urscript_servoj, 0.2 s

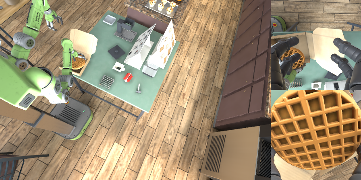R joints -29 -1 52 60 123 144 8, 472 23 848, 0 0 -100, -81 59 0, 126, tips 19 -89 136, 18 90 136, -18 88 137, -18 -90 136. L joints 3 22 83 17 110 159 -73, 600 222 1076, 10 0 -100, 100 0 10, 65, tips 18 41 146, 18 -40 146, -18 -40 146, -18 40 146. Torso joints 684. Base. Camera -22 -723 2064, 38 7 -92, 43 -89 11
servoj([-0.5110, -0.0234, 0.9092, 1.0545, 2.1490, 2.5159, 0.1456]) # right
rq_move(0) # right
set_thumb([0.019, -0.089, 0.136]) # right
set_index([0.018, 0.090, 0.136]) # right
set_middle([-0.018, 0.088, 0.137]) # right
set_ring([-0.018, -0.090, 0.136]) # right
servoj([0.0489, 0.3887, 1.4515, 0.3002, 1.9277, 2.7800, -1.2689]) # left
rq_move(124) # left
set_thumb([0.018, 0.041, 0.146]) # left
set_index([0.018, -0.040, 0.146]) # left
set_middle([-0.018, -0.040, 0.146]) # left
set_ring([-0.018, 0.040, 0.146]) # left
set_torso([0.684])
set_base([0.000, 0.000, 0.0000])

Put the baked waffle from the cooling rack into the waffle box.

servoj([-0.5402, 0.0335, 0.8479, 1.0489, 2.1792, 2.4868, 0.2261]) # right
set_thumb([0.018, -0.077, 0.142]) # right
set_index([0.018, 0.069, 0.146]) # right
set_middle([-0.018, 0.073, 0.144]) # right
set_ring([-0.018, -0.074, 0.144]) # right
rq_move(123) # left
set_thumb([0.018, 0.041, 0.147]) # left
